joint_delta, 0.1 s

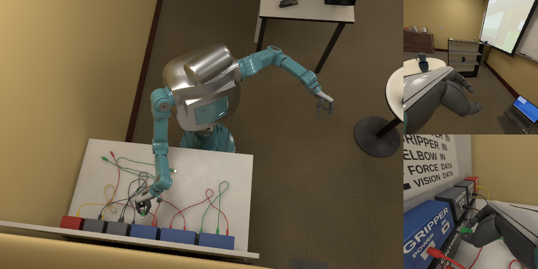R joints 23 18 12 104 -34 -96 108, 475 -545 175, 59 -34 -73, -51 -86 -1, 3, tips 16 35 124, 17 60 126, 7 45 63. L joints -33 45 52 120 48 -52 78, 391 559 232, 69 -32 -64, -42 -91 0, 17, tips 15 -25 124, 15 -69 125, 6 -43 74. Torso joints 382. Base. Camera 831 -292 1781, -36 11 -92, 39 92 -4

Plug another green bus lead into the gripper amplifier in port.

R504501502493503506501497t503523491i503477490m500500500 L500500501500501500499501t500500500i500500500m499500500
